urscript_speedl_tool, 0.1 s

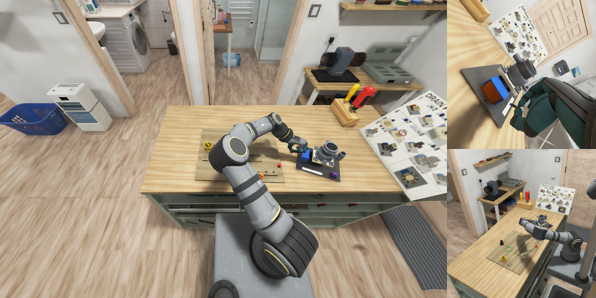R 348 593 423, 26 94 -23, 93 -31 -20, 0, tips 15 29 90, 16 45 92, 5 36 57. Base. Head 0 53. Camera 676, 0 80 60, 100 0 0

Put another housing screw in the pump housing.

speedl(in_tool([0.029, 0.075, 0.009, -0.03, -0.22, -0.49]), a=5)
rq_move(253)
set_thumb([0.000, 0.000, 0.000])
set_index([0.000, 0.000, 0.000])
set_middle([0.000, 0.000, 0.000])
set_base([0.000, 0.000, 0.00])
set_head([0.00, 0.00])
